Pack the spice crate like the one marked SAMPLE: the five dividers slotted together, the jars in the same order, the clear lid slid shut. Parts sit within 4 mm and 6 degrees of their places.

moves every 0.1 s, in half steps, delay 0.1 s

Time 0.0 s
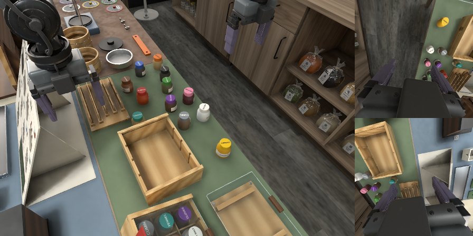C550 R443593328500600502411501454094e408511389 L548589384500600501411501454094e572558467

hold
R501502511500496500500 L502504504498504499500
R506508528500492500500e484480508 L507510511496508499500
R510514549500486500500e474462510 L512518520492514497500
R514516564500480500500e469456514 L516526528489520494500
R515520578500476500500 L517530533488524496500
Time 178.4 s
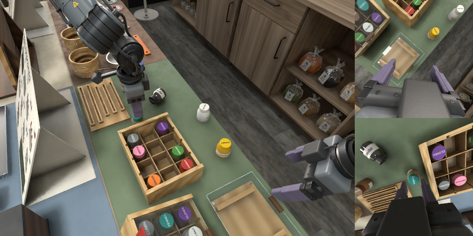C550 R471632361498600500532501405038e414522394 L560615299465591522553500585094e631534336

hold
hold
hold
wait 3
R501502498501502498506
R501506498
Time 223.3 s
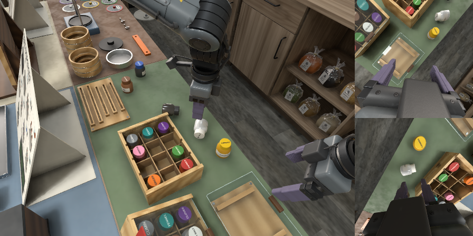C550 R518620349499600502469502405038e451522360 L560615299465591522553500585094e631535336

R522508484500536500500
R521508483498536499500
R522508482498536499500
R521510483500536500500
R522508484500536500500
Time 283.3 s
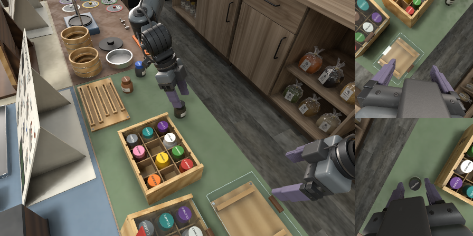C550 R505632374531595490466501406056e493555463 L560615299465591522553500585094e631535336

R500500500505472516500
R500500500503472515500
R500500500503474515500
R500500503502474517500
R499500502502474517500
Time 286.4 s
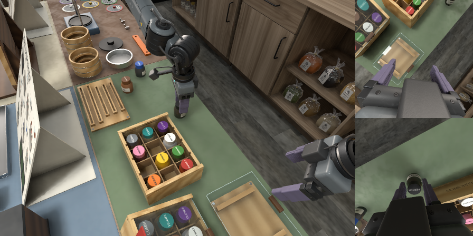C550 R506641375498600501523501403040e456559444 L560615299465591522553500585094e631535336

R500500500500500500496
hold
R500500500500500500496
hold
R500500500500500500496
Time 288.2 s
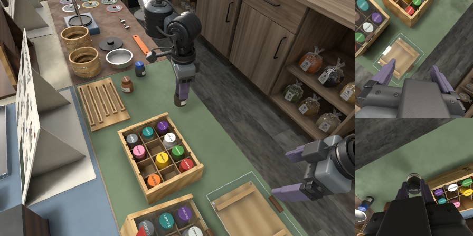C550 R506623374499600500523500403033e468559454 L560615299465591522553500585094e631535336

R484478465502492501500
R483490459502494501500
R483496454500492500500
R481498452500492500500
R480500454500492500500
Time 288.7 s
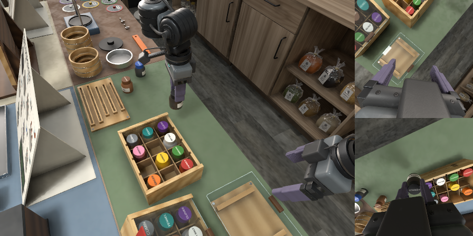C550 R502618364499600500530501405033e481561450 L560615299465591522553500585094e631535336

R482500455499492502500
R482500455499492502500
R482498455500492500500
R482498455498492499500
R482500455498492499500
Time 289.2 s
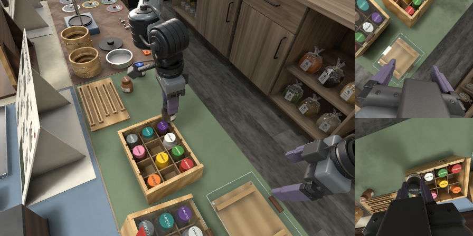C550 R497618352499600500537501407033e485563438 L560615299465591522553500585094e631535336

R480500454500492500500
R481498452500492500500
R483498454499492502500
R482498455499492502500
R480500457500492500500
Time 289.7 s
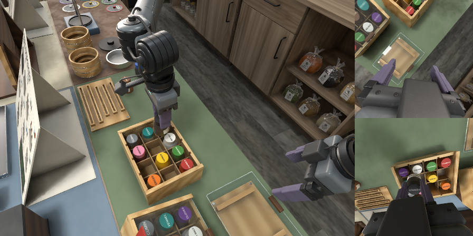C550 R492618339499600500544500410033e485563426 L560615299465591522553500585094e631535336

R483502457500492500500
R484502455500492500500
R482500455500492500500
R482498455500492500500
R482496455499494502500
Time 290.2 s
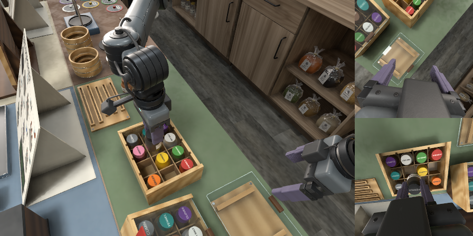C550 R487619326499600500552501415033e482562411 L560615299465591522553500585094e631535336

R483498459499494502500
R486500466500494500500
R490504477
R494508488498498499500
R495506496
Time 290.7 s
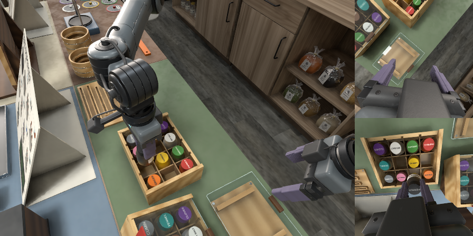C550 R483619317499600500556501417033e479560404 L560615299465591522553501585094e631535336

hold
hold
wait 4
R501500498
R501502498502498501500
R501504498
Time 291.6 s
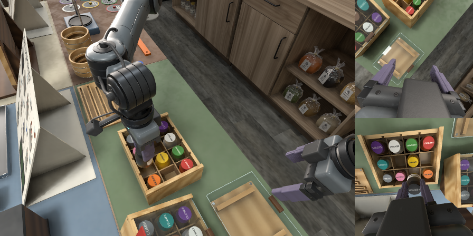C550 R483620316499600499556500417033e478560403 L560615299465591522553500585094e631535336

R498504499
R498506499
R500508500
R500508500
R500508500
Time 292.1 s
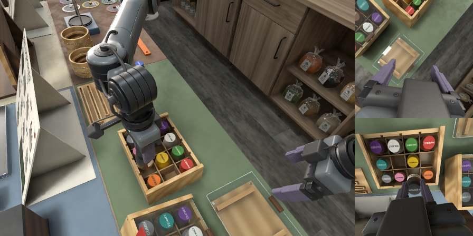C550 R483621316498600500557501418033e477560402 L560615299465591522553500585094e631535336

R498508499
R498510499
R500510500
R500510500
R500510500
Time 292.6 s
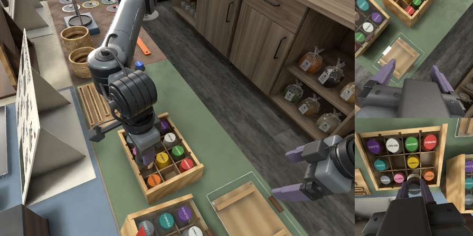C550 R483624316498600500557501418033e475560402 L560615299465591522553500585094e631535336

R500510500
R500510500
R500510500
R500510500
R502510501
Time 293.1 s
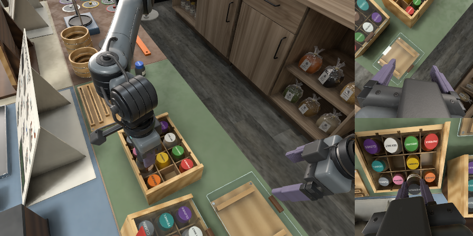C550 R483627316498600500557501418033e473559402 L560615299465591522553500585094e631535336

R500510500
R500508500
R500508500
R500508500
R500506500
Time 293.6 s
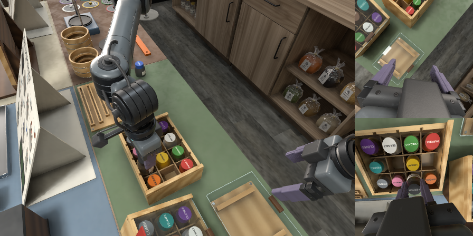C550 R483630316498600500557501418033e471559402 L560615299465591522553500585094e631535336

R500506500
R500510500
R500510500
R500510500
R500510500
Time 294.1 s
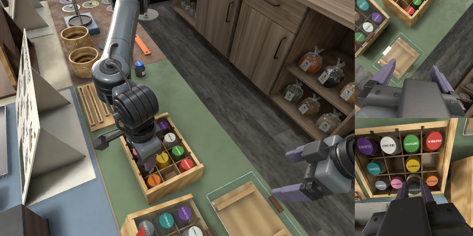C550 R483632316498600500557501418033e470559401 L560615299465591522553500585094e631535336

R500512500
R500512500
R500510500
R500508500
R500510500
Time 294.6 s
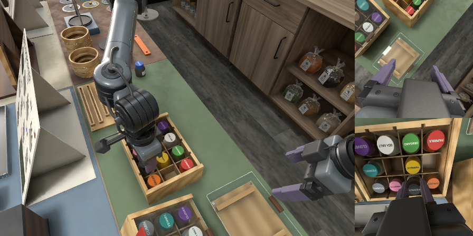C550 R483635316498600500557501418033e469559400 L560615299465591522553500585094e631535336

R500510500
R500508500
R500508500
R500508500
R500506500
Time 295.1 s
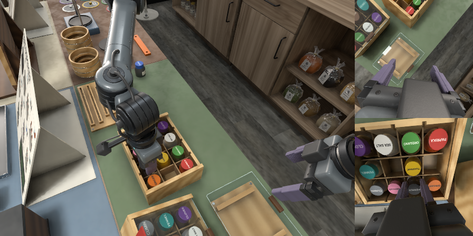C550 R483638316498600500557501418033e468558400 L560615299465591522553500585094e631535336

R500504500
R500504500
R500504500
R500504500
hold
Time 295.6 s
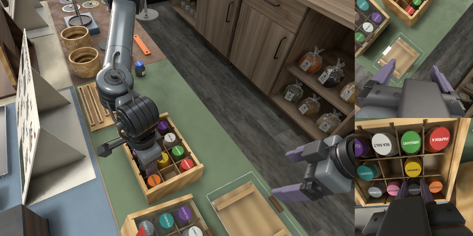C550 R483639316498600500557501418033e467558399 L560615299465591522553500585094e631535336

R500502500
R500500500
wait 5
R500500500500500500514
R500500500500500500507
hold
hold
R500500500500500500496
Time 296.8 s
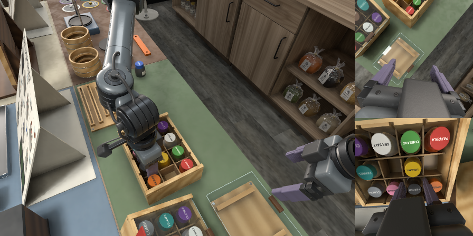C550 R483639316498600500557501418042e467558399 L560615299465591522553500585094e631535336

hold
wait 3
R500500500500500500496
hold
hold
R500482500500500500506
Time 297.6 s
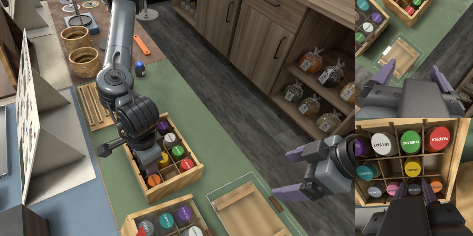C550 R483639316498600500557501418043e467558399 L560615299465591522553500585094e631535336

R502462501
R501446508500504500500
R497440523501510498500
R491460554503520500500
R487488579502530501500
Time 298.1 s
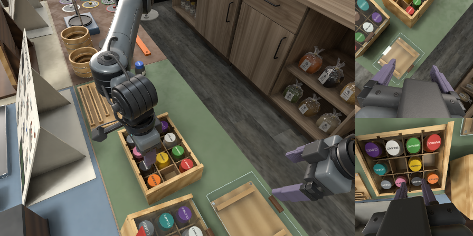C550 R482626322499600500550501413039e474561408 L560615299465591522553500585094e631535336

R486502590500534500500
R486504590500536500500
R487502586502536501500
R487500586502534501500
R485500585500534500500
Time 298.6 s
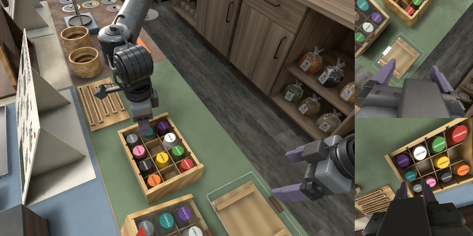C550 R478627343498600501522501402039e478564428 L560615299465591522553500585094e631535336

R484500586500534500500
R484502586500534500500
R485502587500534500500
R485502587502536501500
R487504586503534500500
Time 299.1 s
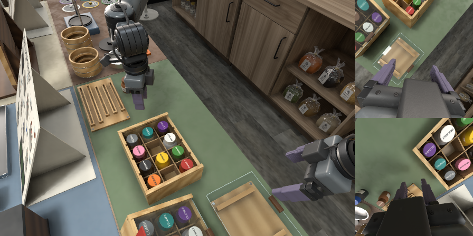C550 R473627369499600501485501401039e481558457 L560615299465591522553500585094e631535336

R487504586500534500500
R488504587500534500500
R484504589500534500500
R485504587500534500500
R485502587500534500500e525448565
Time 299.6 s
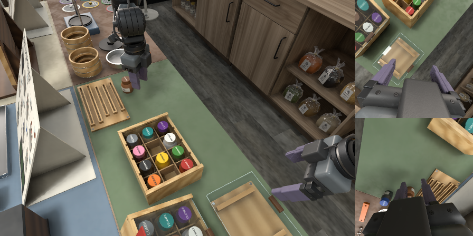C550 R468628394499600501454501411039e483547478 L560615299465591522553500585094e631535336

R485502585500534500500
R488502584500534500500
R485500585502536501500e545446543
R485500587502536501500
R488502584500534500500
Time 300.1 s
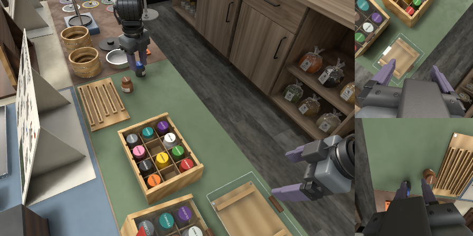C550 R464628418500600502427501432039e496532491 L560615299465591522553500585094e631535336

R487510576500528500500
R489518563500524500500
R493524535500514500500
R498526509
R497518498
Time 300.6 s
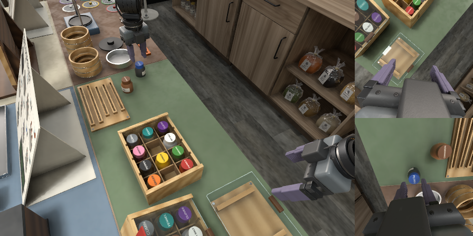C550 R461632431500600502416501445039e502527494 L560615299465591522553500585094e631535336

hold
hold
hold
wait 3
R503502500500498500505
R504506498
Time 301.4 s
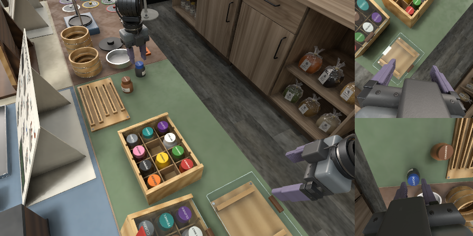C550 R461634431500600502417501445039e501528494 L560615299465591522553500585094e631535336

R502510497500498500500
R500512497
R498518499
R500522500
R503520500
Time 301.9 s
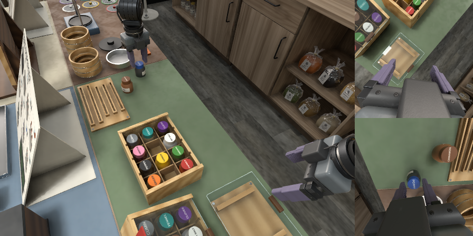C550 R462638430500600502417501444044e499529493 L560615299465591522553500585094e631535336

R501516498
R500508500
hold
hold
hold
R500500500500500500496
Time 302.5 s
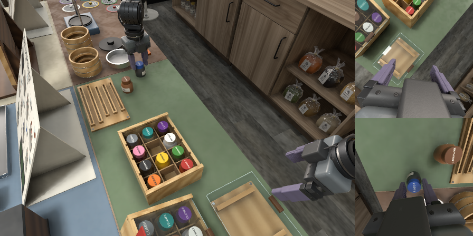C550 R462640430500600502417501444044e498530492 L560615299465591522553500585094e631535336

hold
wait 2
R500500500500500500496
hold
R500500500500500500496
hold
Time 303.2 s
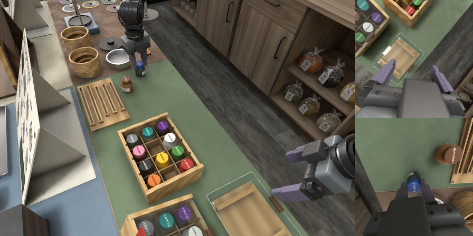C550 R462640430500600502417501444037e498530492 L560615299465591522553500585094e631535336

R500500500500500500496
hold
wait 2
R500490500e509496502
R500480500
R500470500
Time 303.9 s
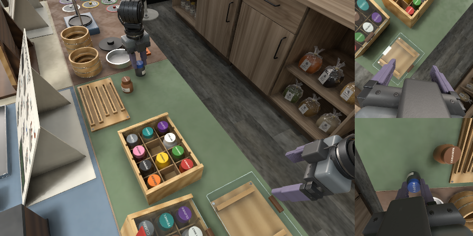C550 R462638430500600502417501444033e499529493 L560615299465591522553500585094e631535336

R500464500
R503458500
R502454501
R500452497499500502500
R501454493e522488502
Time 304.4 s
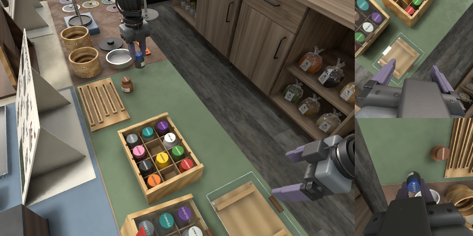C550 R462626430500600501417500444033e503524495 L560615299465591522553500585094e631535336

R506460482
R512466469
R512476456
R515488448
R517496442
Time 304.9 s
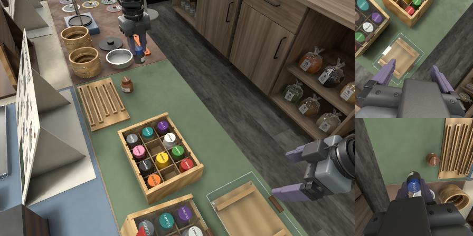C550 R465618421499600501417500444033e505527492 L560615299465591522553500585094e631535336

R519500439
R520500432
R520500429
R520500425
R523500422
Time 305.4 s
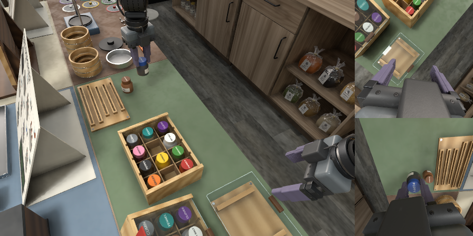C550 R470618402499600501417500444033e491538487 L560615299465591522553500585094e631535336

R524500417
R525502416
R526502414
R525500413
R523500414
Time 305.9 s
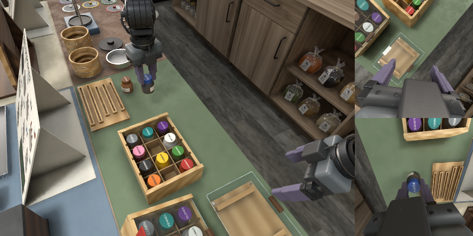C550 R477619379499600502417500444033e481553469 L560615299465591522553500585094e631535336

R522500416
R521502418
R524502417
R527500417
R527498417
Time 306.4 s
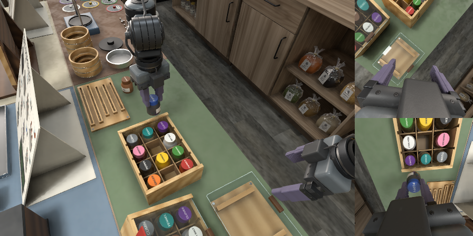C550 R482619358499600502417500444033e479560452 L560615299465591522553500585094e631535336

R524496417
R523496419
R522496423
R522496429500498500500
R522498433
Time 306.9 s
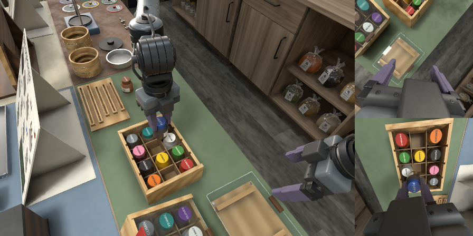C550 R489619336499600502417500444033e480564429 L560615299465591522553500585094e631535336

R519500436
R517498442
R516498447
R515498451
R512498456
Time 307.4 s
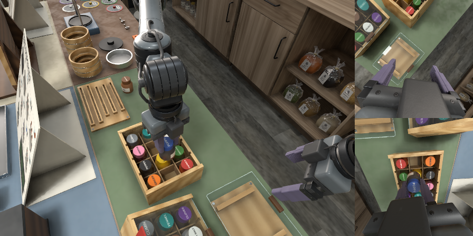C550 R494618319499600502418501443033e481562411 L560615299465591522553500585094e631535336

R511500463
R509502472
R505506484
R502508491
hold
